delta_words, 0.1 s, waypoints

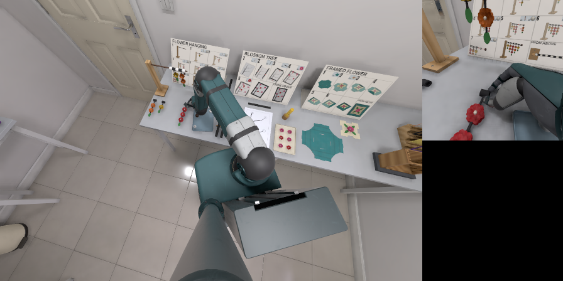R -177 900 646, -63 76 15, 25 1 97, 5, tips 15 32 124, 16 61 125, 6 44 73. Base. Camera 915, 0 93 36, 100 0 0

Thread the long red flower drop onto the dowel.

R up 1 tipaway 0 close 5t501510497i502492498m500500495 B500500499
